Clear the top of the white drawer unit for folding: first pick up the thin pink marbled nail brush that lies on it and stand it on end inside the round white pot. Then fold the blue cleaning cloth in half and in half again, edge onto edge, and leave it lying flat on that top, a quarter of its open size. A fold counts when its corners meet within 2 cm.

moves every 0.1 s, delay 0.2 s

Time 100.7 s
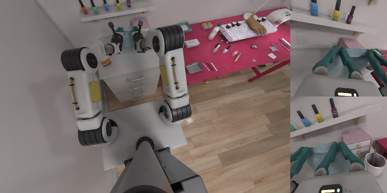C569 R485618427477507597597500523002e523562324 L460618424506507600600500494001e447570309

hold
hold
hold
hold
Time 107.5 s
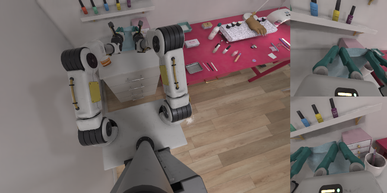C569 R485618427477507597597500523002e523562324 L460617424506507600600500494001e447570309

hold
hold
hold
hold
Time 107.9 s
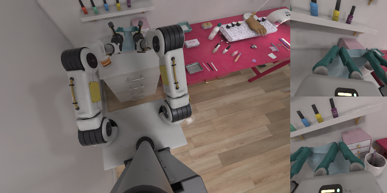C569 R485618427477507597597500523002e523562324 L460617424506507600600500494001e447570309

hold
hold
hold
hold
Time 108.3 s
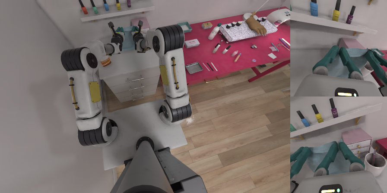C569 R485618427477507597597500523002e523562324 L460617424506507600600500494001e447570309

hold
hold
hold
hold
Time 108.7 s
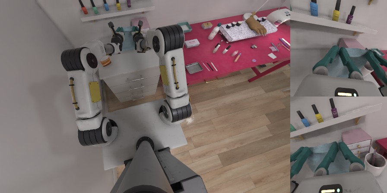C569 R485618427477507597597500523002e523562324 L460617424506507600600500494001e447570309

hold
hold
hold
hold
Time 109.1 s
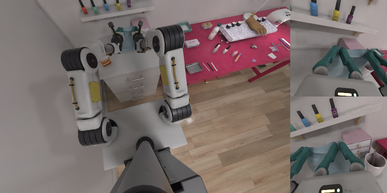C569 R485618427477507597597500523002e523562324 L460617424506507600600500494001e447570309

hold
hold
hold
hold
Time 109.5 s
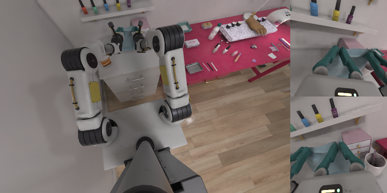C569 R485618427477507597597500523002e523562324 L460617424506507600600500494001e447570309

hold
hold
hold
hold
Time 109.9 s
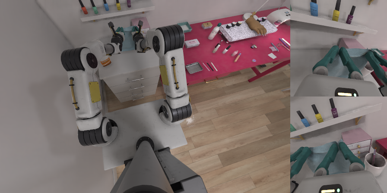C569 R485618427477507597597500523002e523562324 L460617424506507600600500494001e447570309

hold
hold
hold
hold
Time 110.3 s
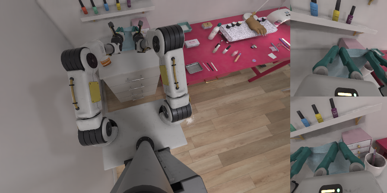C569 R485618427477507597597500523002e523562324 L460617424506507600600500494001e447570309

hold
hold
hold
hold
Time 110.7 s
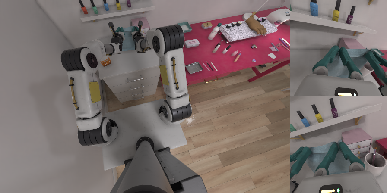C569 R485618427477507597597500523002e523562324 L460617424506507600600500494001e447570309

hold
hold
hold
hold
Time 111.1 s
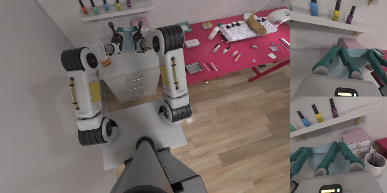C568 R484616430478507597597500522002e521560326 L459616428507507600600500493001e445568312

hold
hold
hold
hold
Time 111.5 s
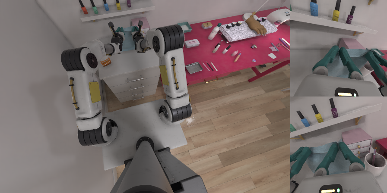C569 R485618427477507597597500523002e523562324 L460617424506507600600500494001e447570309

hold
hold
hold
hold
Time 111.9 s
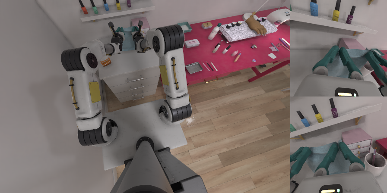C569 R485618427477507597597500523002e523562324 L460617424506507600600500494001e447570309

hold
hold
hold
hold
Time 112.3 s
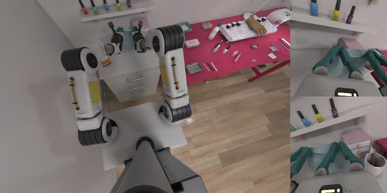C569 R485618427477507597597500523002e523562324 L460617424506507600600500494001e447570309

hold
hold
hold
hold
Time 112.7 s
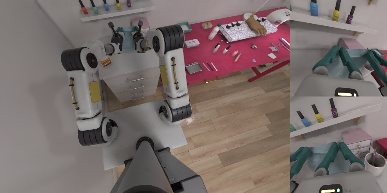C569 R485618427477507597597500523002e523562324 L460617424506507600600500494001e447570309

hold
hold
hold
hold
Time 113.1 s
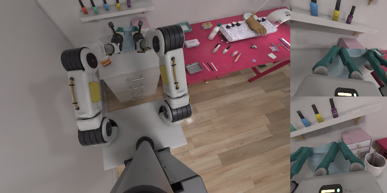C569 R485618427477507597597500523002e523562324 L460618424506507600600500494001e447570309

hold
hold
hold
hold
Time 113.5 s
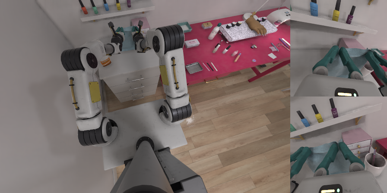C569 R485618427477507597597500523002e523562324 L460617424506507600600500494001e447570309

hold
hold
hold
hold
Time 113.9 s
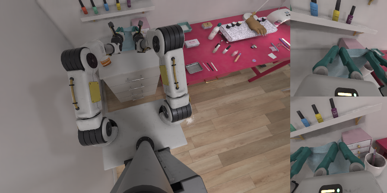C569 R485618427477507597597500523002e523562324 L460617424506507600600500494001e447570309

hold
hold
hold
hold
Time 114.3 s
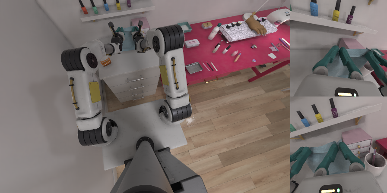C569 R485618427477507597597500523002e523562324 L460617424506507600600500494001e447570309

hold
hold
hold
hold
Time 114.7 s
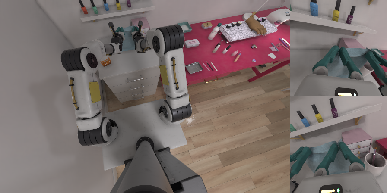C568 R484616430478507597597500522002e521560326 L459616428507507600600500493001e445568312

hold
hold
R500503500 L500502499
R501507501 L500506500
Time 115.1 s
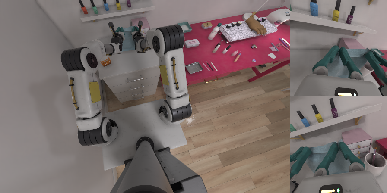C569 R485618427477507597597500523002e523562324 L460617424506507600600500494001e447570309

R501509500 L500510500
R501509496 L501510497
R502511481 L503511481e496496497
R503513465 L505512464
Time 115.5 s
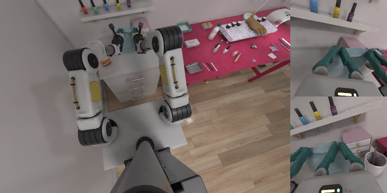C568 R485619430478507597598500522002e520561328 L459619428507507600600500493001e445569313

R505514457 L507514456500500500500
R507517458 L508518457
R507520465 L506521465
R505521472 L504522473
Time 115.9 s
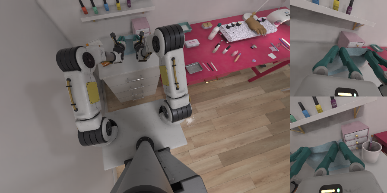C569 R484626413477507597597500523002e520560322 L459626410506507600600500494001e443566306

R504520478 L503520480
R503516483 L503517484
R502509490 L503509490
hold
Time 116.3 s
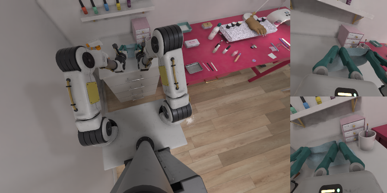C569 R489635403477507597597500523002e521561323 L464635401506507600600500494001e446567306

hold
L500499499
hold
hold
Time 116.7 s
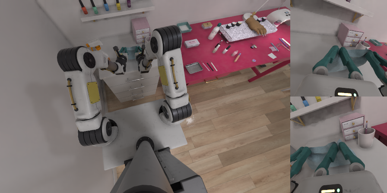C569 R490637402477507597597500523002e521562324 L464637399506507600600500494001e446567307

hold
hold
hold
hold
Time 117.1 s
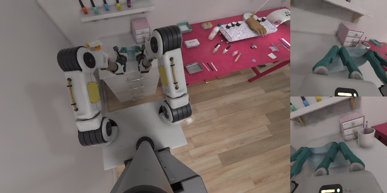C569 R490637402477507597597500523002e521562324 L464637399506507600600500494001e446567307

hold
hold
hold
hold
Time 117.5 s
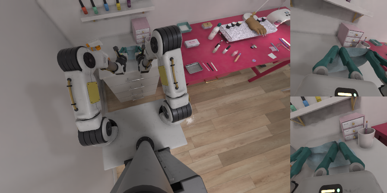C569 R490637402477507597597500523002e521562324 L464637399506507600600500494001e446567307

hold
hold
hold
hold
hold
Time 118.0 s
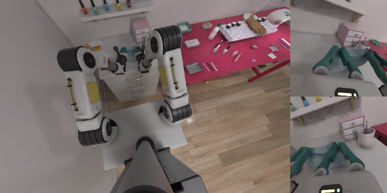C569 R490637402477507597597500523002e521562324 L464637399506507600600500494001e446567307

hold
hold
hold
hold
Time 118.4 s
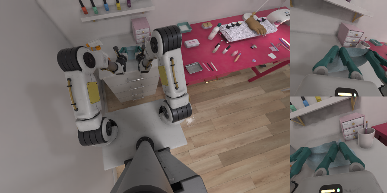C569 R490637402477507597597500523002e521562324 L464637399506507600600500494001e446567307

hold
hold
hold
hold
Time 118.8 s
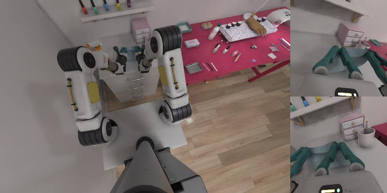C569 R490637402477507597597500523002e521562324 L464637399506507600600500494001e446567307

hold
hold
hold
hold
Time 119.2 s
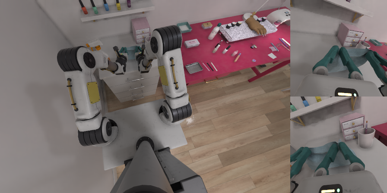C569 R490637402477507597597500523002e521562324 L464637399506507600600500494001e446567307

hold
hold
hold
hold
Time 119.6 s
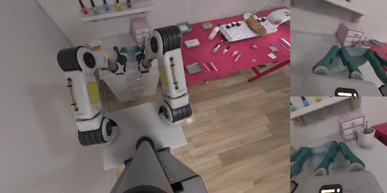C569 R490637402477507597597500523002e521562324 L464637399506507600600500494001e446567307

hold
hold
hold
hold
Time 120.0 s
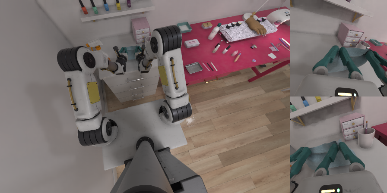C569 R490637402477507597597500523002e521562324 L464637399506507600600500494001e446567307

hold
hold
hold
hold
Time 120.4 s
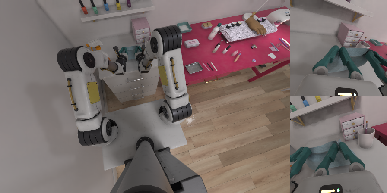C569 R490637402477507597597500523002e521562324 L464637399506507600600500494001e446567307

hold
hold
hold
hold
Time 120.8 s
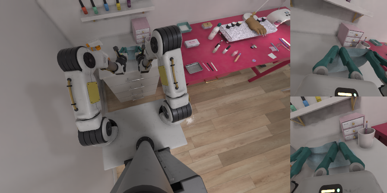C569 R490637402477507597597500523002e521562324 L464637399506507600600500494001e446567307

hold
hold
hold
hold
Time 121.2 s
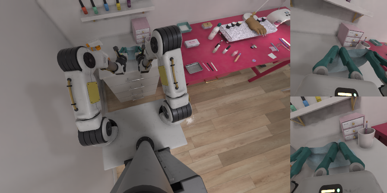C569 R490637402477507597597500523002e521562324 L464637399506507600600500494001e446567307

hold
hold
hold
hold
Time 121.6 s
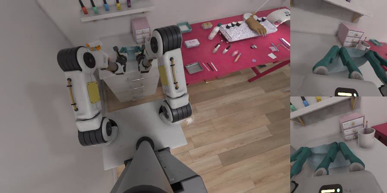C569 R490637402477507597597500523002e521562324 L464637399506507600600500494001e446567307

hold
hold
hold
hold
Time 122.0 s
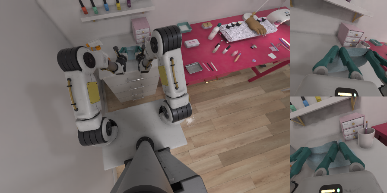C569 R490637402477507597597500523002e521562324 L464637399506507600600500494001e446567307

hold
hold
hold
hold
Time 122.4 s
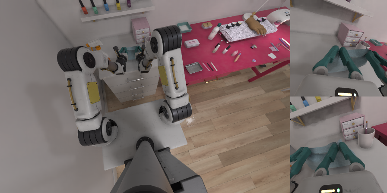C569 R490637402477507597597500523002e521562324 L464637399506507600600500494001e446567307

hold
hold
hold
hold
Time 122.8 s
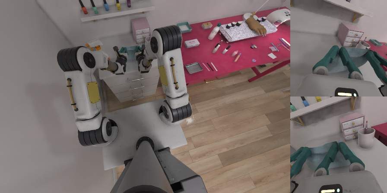C569 R490637402477507597597500523002e521562324 L464637399506507600600500494001e446567307

hold
hold
hold
hold
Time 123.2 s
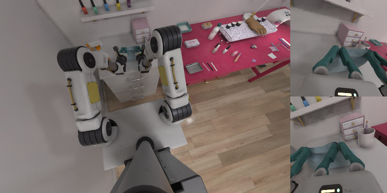C569 R490637402477507597597500523002e521562324 L464637399506507600600500494001e446567307

R500500496499500499500 L500500496499500500500
R501501493 L501501493
R502502491498500500500 L502502491498500500500
R502503490498500500500 L502504491498500500500
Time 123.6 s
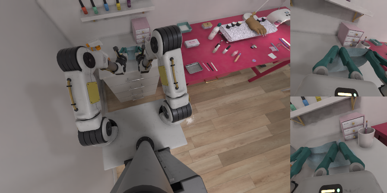C569 R490637401477508597597499523002e521562323 L464637398506508599600500494001e446567307

R502503490497500499500 L502504490497500500500
R502503489497500499500 L502504489497500500500
R503503488497500499500 L503504487497500501500
R503504487497500499500 L503504487497500501500
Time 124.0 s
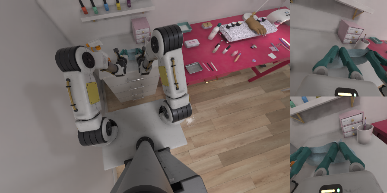C569 R490639397477511597597499523002e521561322 L465639395506511599600500494001e446566306

R503505487497500499500 L504504486497500500500
R504505486497500499500 L504503485496500500500
R505503485496500499500 L504503484496500500500
R505502483496500500500 L505503482496500500500
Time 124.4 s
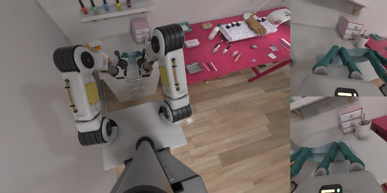C569 R492641393477516596597499523002e521559321 L466641389506516599600500494001e447564305

R505503482496500500500 L505503482497500500500
R505504482497500499500 L505503482496500500500
R505504483496500499500 L505504484496500501500
R504504486496500499500 L504505486496500501500
